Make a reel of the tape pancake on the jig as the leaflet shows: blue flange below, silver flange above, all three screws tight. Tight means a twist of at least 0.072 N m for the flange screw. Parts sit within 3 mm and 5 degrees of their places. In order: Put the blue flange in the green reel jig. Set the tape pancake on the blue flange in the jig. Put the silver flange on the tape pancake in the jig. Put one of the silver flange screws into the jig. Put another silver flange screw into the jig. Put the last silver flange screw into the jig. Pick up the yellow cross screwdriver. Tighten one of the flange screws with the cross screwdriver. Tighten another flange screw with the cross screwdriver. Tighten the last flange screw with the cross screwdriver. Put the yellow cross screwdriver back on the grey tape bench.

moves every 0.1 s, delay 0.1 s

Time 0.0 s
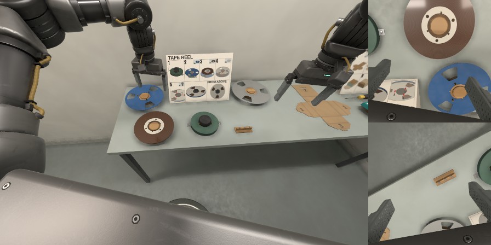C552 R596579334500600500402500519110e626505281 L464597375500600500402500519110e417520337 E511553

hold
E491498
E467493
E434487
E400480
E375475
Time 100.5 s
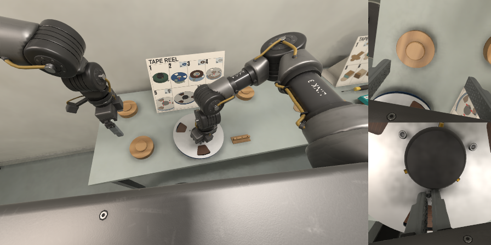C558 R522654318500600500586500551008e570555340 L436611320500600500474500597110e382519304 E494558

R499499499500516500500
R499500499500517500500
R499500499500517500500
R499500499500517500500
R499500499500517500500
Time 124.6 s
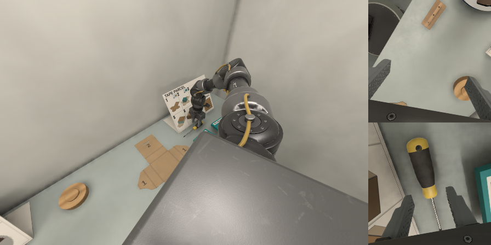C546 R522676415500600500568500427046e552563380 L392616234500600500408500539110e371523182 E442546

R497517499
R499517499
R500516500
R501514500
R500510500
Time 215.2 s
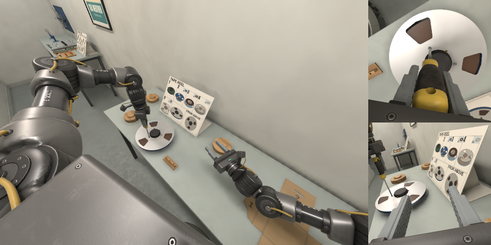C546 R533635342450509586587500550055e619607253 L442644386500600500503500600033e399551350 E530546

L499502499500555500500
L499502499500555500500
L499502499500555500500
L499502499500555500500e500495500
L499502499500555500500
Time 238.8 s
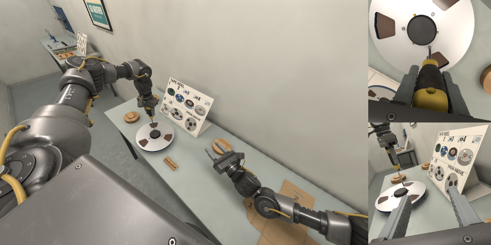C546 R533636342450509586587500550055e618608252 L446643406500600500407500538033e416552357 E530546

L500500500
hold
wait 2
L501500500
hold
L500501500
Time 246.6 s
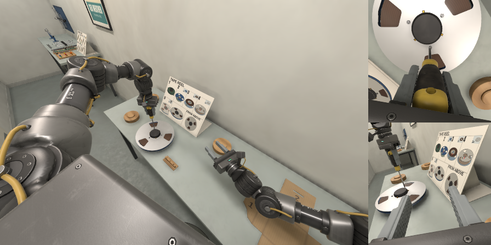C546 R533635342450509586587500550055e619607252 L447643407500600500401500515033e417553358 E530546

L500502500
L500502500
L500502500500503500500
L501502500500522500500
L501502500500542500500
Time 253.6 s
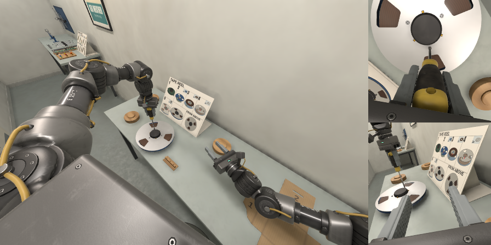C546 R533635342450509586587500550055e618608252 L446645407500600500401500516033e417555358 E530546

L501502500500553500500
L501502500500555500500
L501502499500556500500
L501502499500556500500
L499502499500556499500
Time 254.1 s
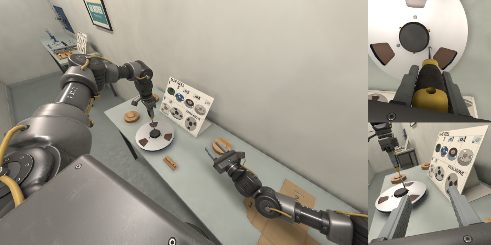C546 R533635342450509586587500550055e619608252 L447644406500600500448500585033e418551358 E530546

L499502499500556499500
L500502498501556500500
L500502499501556500500e498501499
L499502500500556500500
L499502500500555500500e497503500
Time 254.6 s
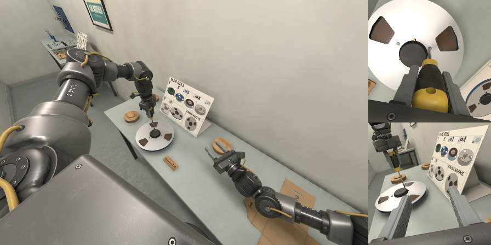C546 R533635342450509586587500550055e619607252 L447644406500600500544500590033e418548358 E530546

L499502500500556500500
L498502500500556499500e497502500
L498502499501555499500
L499502499501555500500e495501499
L499502501500555500500
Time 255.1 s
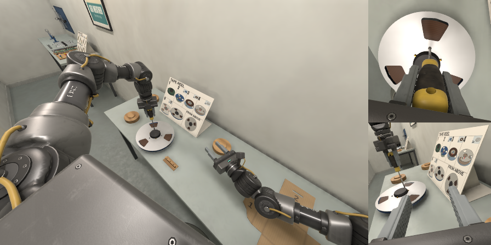C546 R533636342450509586587500550055e618608252 L446645406500600500599500513033e417549358 E530546

L498502501500556500500e500502499
Re501501501 L499502501500555500500e498503499
L499502501500556500500
L498502501500555499500e500499500
L499502501500555499500e498502500
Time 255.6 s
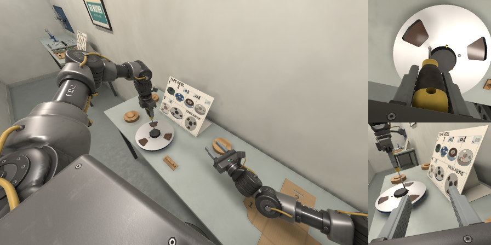C546 R533634342450508586587500550055e619607252 L446644406500600500565500424033e418548358 E530546

L500502501500555500500
L500502502500552500500
L500502501500533500500
hold
L500502500500502500500
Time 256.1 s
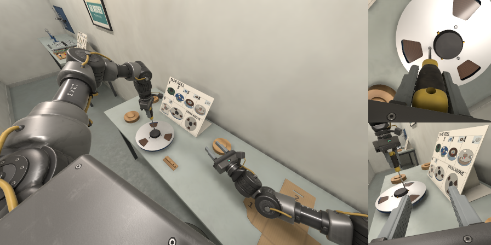C546 R533635342450509586587500550055e619608252 L445644406500600500484500401033e418547358 E530546

hold
hold
L500500500
L500498500
L500496500
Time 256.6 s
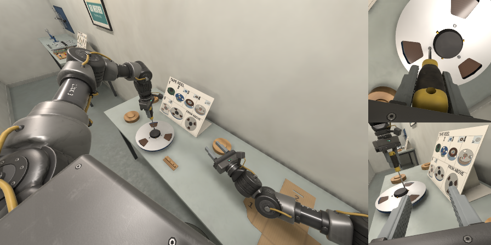C546 R533635342450509586587500550055e619607252 L446644406500600500482500402033e419547358 E530546

L500495499501496500500
L500496498501478500500
L500498499500458500500
L500500500499447500500
L501500499500445500500
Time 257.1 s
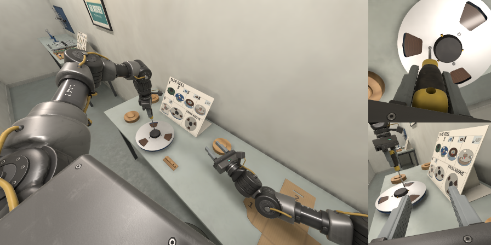C546 R533635342450509586587500550055e619608252 L446643406500600500522500402033e417548358 E530546

L500500499500445500500
L501500498500445500500
L501500498500446500500
L501499499500445500500e498504500
L501499500500445500500
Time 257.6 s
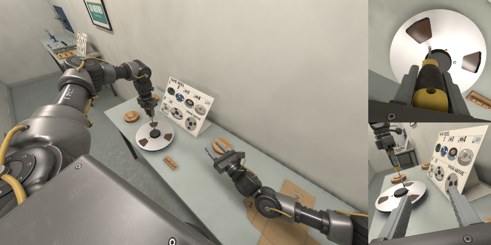C546 R533635342450509586587500550055e619607252 L446643405500600500594500465033e416553357 E530546

L501500500500445500500e501498501
L501500499500445500500
L501499499500445500500e501499501
Re502504500 L500500501499446500500e503500501
L502499502499445500500
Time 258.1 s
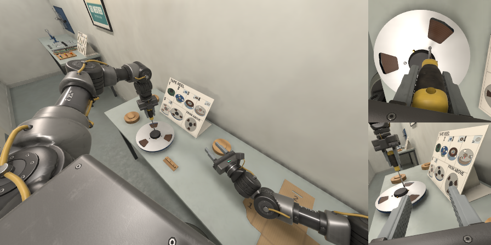C546 R533637342450509586587500550055e618609252 L446645405500600500581500559033e415556357 E530546

L501500500500445500500e502500501
Re501498501 L501498501500445500500
L500500500500445500500e501498501
L499501500499445500500
L501497502500445500500e502495501
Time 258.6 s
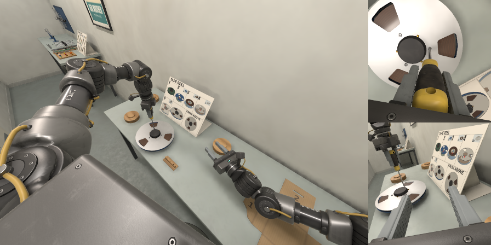C546 R533635342450509586587500550055e619608252 L447643406501600500496500600033e416554358 E530546

L500500501499445500500
L500499500500445500500e502497501
Re501501500 L499500499500445500500
L500499500500445500500e500498500
L498501500499449500500
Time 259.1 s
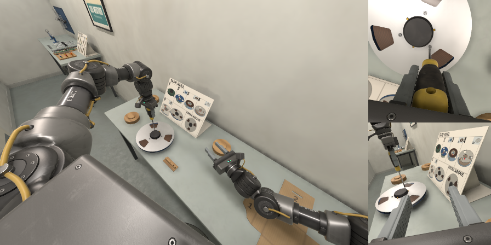C546 R533636342450509586587500550055e618607252 L447645406500600500414500551033e417554358 E530546

L500498502500467500500
L501502499500487501500
L500502499500498500500
L500502500
L499502500
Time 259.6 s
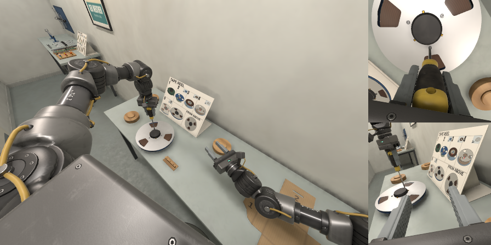C546 R533636342450509586587500550055e619608252 L446644407500600500401500514033e417555358 E530546

L500502500
L500502500
L500501501500504500500
L501501499501522500500e501494500
Re501501500 L501501499501542500500
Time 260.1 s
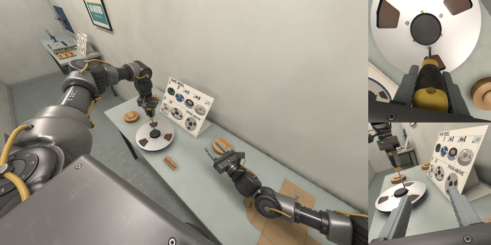C546 R533636342450509586587500550055e619608252 L446645407500600499402500519033e417555358 E530546

L501502499501553500500e500492500
L501502500500555500500
L501502499500555500500
L500502499500555500500
L500502499500554500500
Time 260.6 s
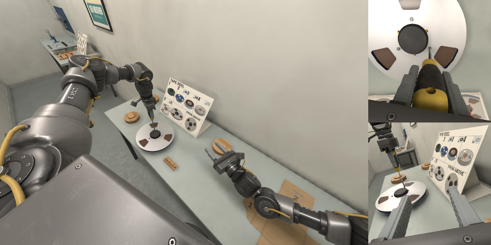C546 R533637342450509586587500550055e618608252 L447646406500600500458500591033e418552358 E530546

L500502499500554500500
L500502499500554500500e501499499
L499502499500556500500e499502499
L499502500500555500500
L499502500500555500500e499501500
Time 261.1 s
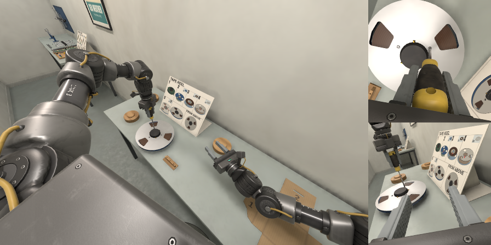C546 R533634342450509586587500550055e619608252 L447644406500600500553500585033e418548358 E530546

L499502500500555500500
L499502500500554500500e497502500
L499502500500555500500
L499501500500555500500e497501500
L498501501500555499500
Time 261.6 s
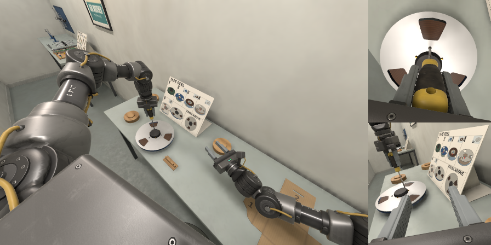C546 R533635342450509586587500550055e619608252 L446644405500600500600500503033e418548358 E530546

L498501501500555499500e498503499
L498502502500554499500
L499502500501555500500e499502499
L500502501501555500500
L500501502500555500500e500503501
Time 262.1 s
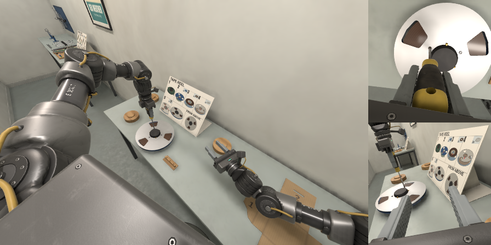C546 R533634342450509586587500550055e619607252 L446643406500600500558500418033e417547358 E530546

L500501501500555500500
L499501502500551499500e499502500
L499501501500533499500
L500501501500513500500
L501501500
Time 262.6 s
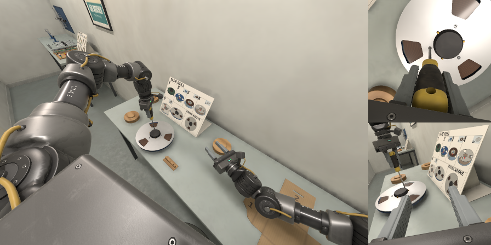C546 R533635342450509586587500550055e619608252 L446645406500600500483500402033e418549358 E530546

hold
hold
L500499500
L500497500
L500496500
L501495500500496500500
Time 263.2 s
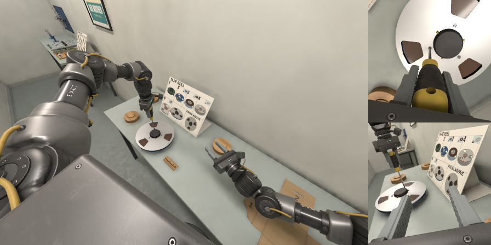C546 R533635342450509586587500550055e619608252 L446644406500600500482500402033e418549358 E530546

L500497499500478500500
L500498499500458500500
L499500499500447500500
L500500499500445500500
L500500498500446500500
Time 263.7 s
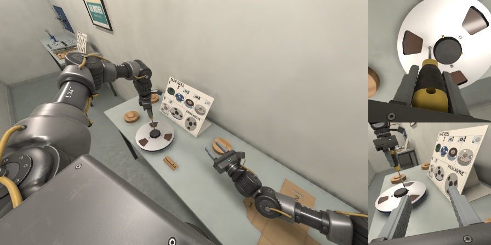C546 R533635342450509586587500550055e619608252 L446643406500600500532500405033e416551358 E530546

L501499499500445500500
L501499499500445500500e499501500
L501499499500445500500
L502499499500445500500e500498500
L501500499500445500500
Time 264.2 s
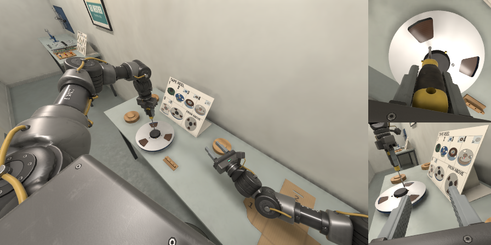C546 R533635342450509586587500550055e619608252 L446643406500600500596500474033e415553357 E530546

L502500500500445500500e502498501
Re501500501 L500500501499445500500
L501499500500445500500e503497501
Re502503500 L502500499500445501500
L502498501500444500500e502496501
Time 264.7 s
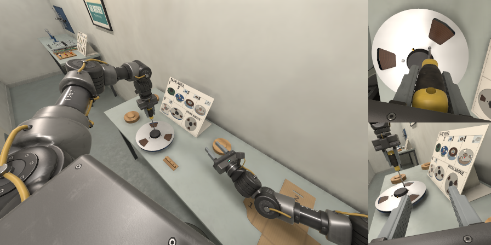C546 R533637342450509586587500550055e618608252 L446645405500600500575500566033e416555357 E530546

L500501500499445500500
L502497503500445500500e502495501
Re500500500 L500501499500445500500
L500499500500445500500
L500498501500445500500e501500501
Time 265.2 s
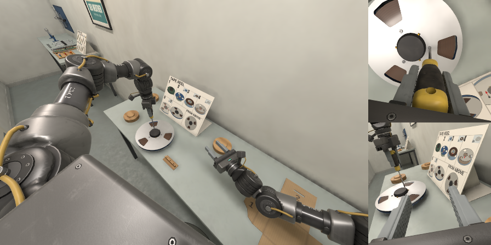C546 R533634342450509586587500550055e619607252 L447642406500600500485500599033e416552358 E530546

L498502501499444500500
L500499501500445500500e501498500
L500499501500446500500
L500499500500450500500e501497500
L498501499500467500500
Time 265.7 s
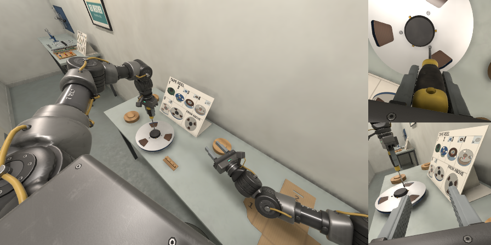C546 R533635342450509586587500550055e619608252 L447644407500600500410500543033e417554358 E530546

L500500500500487500500
L500502500
L501502500
L500503500500500500500
hold
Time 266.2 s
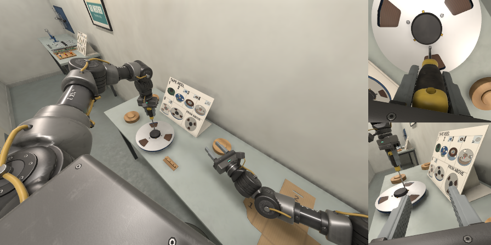C546 R533636342450509586587500550055e618608252 L447645407500600500401500515033e418554358 E530546

L500501500
L501501500500504500500
L501501500500522500500
L500501500500542499500
L500501499500553499500
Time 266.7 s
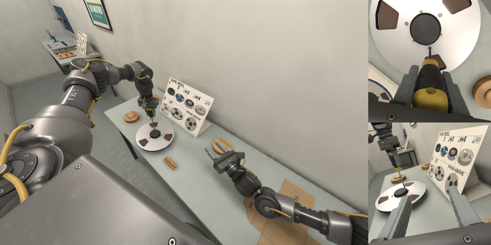C546 R533636342450509586587500550055e619608252 L447645407500600500404500526033e418554358 E530546

L501501498501555500500
L501501498501555500500
L501501499500555500500e502491501
L500501499500555500500
L500501499500555500500
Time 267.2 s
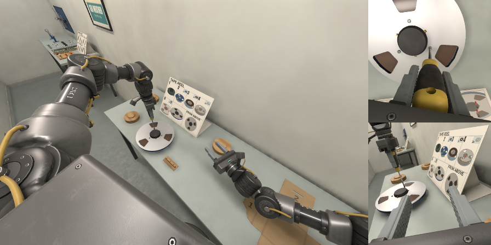C546 R533636342450509586587500550055e618608252 L447645406500600500467500594033e418551358 E530546

L500501499500554500500e498501500
L499501500500555500500
L499501500500555500500e498503500
L500501500500555500500
L499501499501555500500e496502499
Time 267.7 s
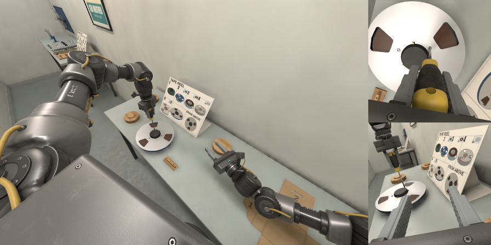C546 R533636342450509586587500550055e618608252 L447646406500600499561500580033e418550358 E530546

L499501499501556500500
L498501501500555499500e497501500
L498501501500555499500
L499501501500555500500e498502500
L499501500501555500500
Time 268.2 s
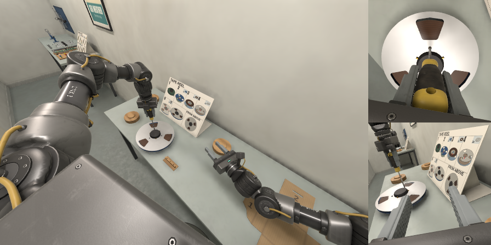C546 R533636342450509586587500550055e618608252 L446646405501600499600499493033e418550358 E530546

L499501500501554500500e498501499
L500501502500554500500e499502501
L500501502500555500500
L499501502500555499500e500500500
L499501501501556499500e498500499
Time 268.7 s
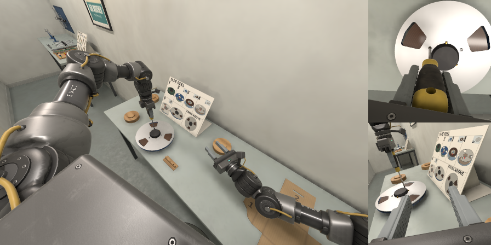C546 R533635342450509586587500550055e619608252 L446644406500600499549500413033e418549358 E530546

L501501502500552500500
L501501501500533500500e501501501
hold
L499501500500502499500
hold
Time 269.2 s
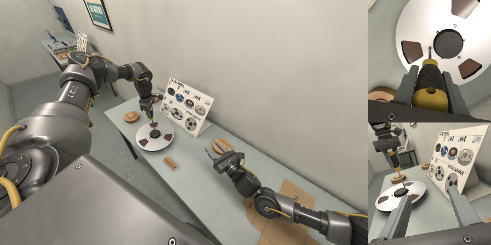C546 R533636342450509586587500550055e618608252 L446645406500600500482500402033e418550358 E530546

hold
L501501500500498500500
L501500500500497500500
L501499500500497500500
L500497500
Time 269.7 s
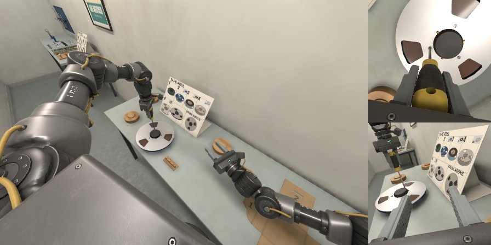C546 R533636342450509586587500550055e619608252 L446645406500600500483500401033e418550358 E530546

L500495500
L500495500500497500500
L500497499500480500500
L500499499500460500500
L499500499500449500500
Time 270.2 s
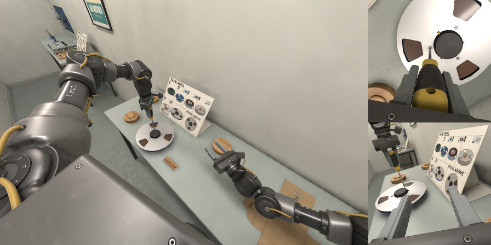C546 R533636342450509586587500550055e619608252 L446644406500600500496500400033e417549358 E530546

L500500498500447500500
L500500498500445500500
L501499498500445500500
Re501500500 L501499499500445500500e500502500
L501500498500445500500
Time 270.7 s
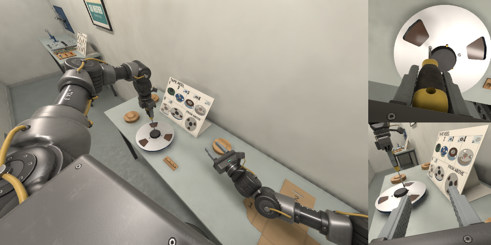C546 R533636342450509586587500550055e619608252 L446644405501600500579500439033e415554357 E530546

L502500499500445500500e501498501
Re501501500 L501500500499445500500
L503499501500445500500e503499501
L501501500499445501500e502498501
Re501498501 L502497501500445500500
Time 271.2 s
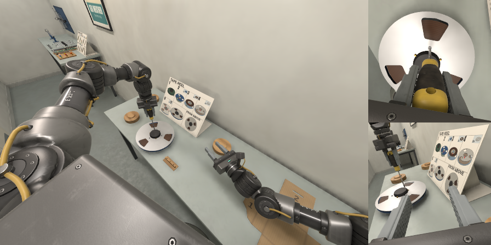C546 R533636342450509586587500550055e619608252 L446644405500600500595500532033e416554357 E530546

L501499499500445500500
L501498501500445500500e502500501
L499502500499445500500e503500502
L501500501500445500500
L501500501500445500500e502499501
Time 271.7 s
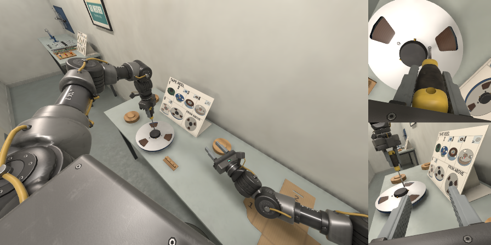C546 R533635342450509586587500550055e619608252 L447644406501600500525500597033e417553358 E530546

Re500499500 L501499501500445500500
L500499501500445500500e502499501
Re502504500 L498501501499445500500
L500497503500445500500e503495501
L498501499500445500500
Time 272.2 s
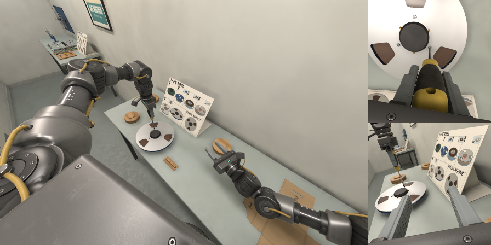C546 R533636342450508586587500550055e618608252 L447644407501600500433500574033e417555358 E530546

L500498501500448500500e500496500
L499501499499467500500
L500500500500487500500
L500501499e499496500
L500503499
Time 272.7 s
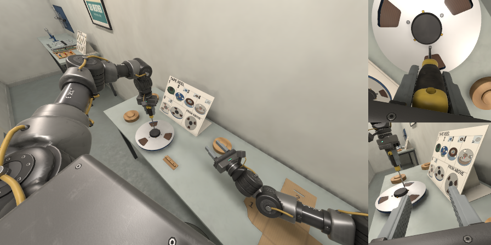C546 R533633342450509586587500550055e619607252 L446642407500600500401500515033e417552358 E530546

L501502499
L500503499
hold
L500501500500503500500
L501501500500520500500
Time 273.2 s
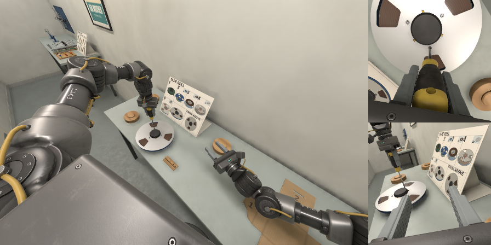C546 R533635342450509586587500550055e619608252 L446645407500600500401500514033e417553358 E530546

L501501499500538500500
L501501499500548500500
L501501499500549500500
L501501499500549500500
L500501499500549500500
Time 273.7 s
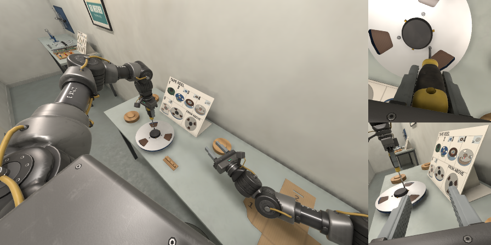C546 R533635342450509586587500550055e619608252 L447645406500600500428500570033e418551358 E530546

L500501499500549500500
L500501499500549500500
L500501499500549500500e502499500
L500501500500550500500e500502500
L499501500500549500500
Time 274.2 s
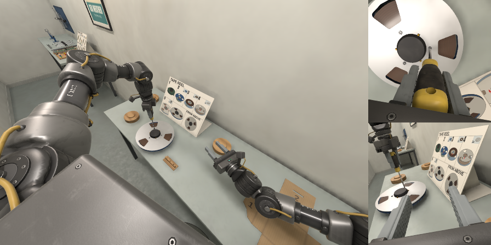C546 R533636342450509586587500550055e618608252 L447645406500600500508500600033e418549358 E530546

L500501500500547500500e498503500
L500501500500531500500
hold
hold
L500501500501501500500
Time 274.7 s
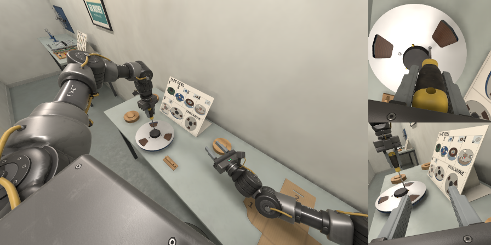C546 R533635342450509586587500550055e619607252 L447644406500600499564501577033e418549358 E530546

hold
L500501500
L500501501500503500500
L500501500500514500500
L500501500500526500500
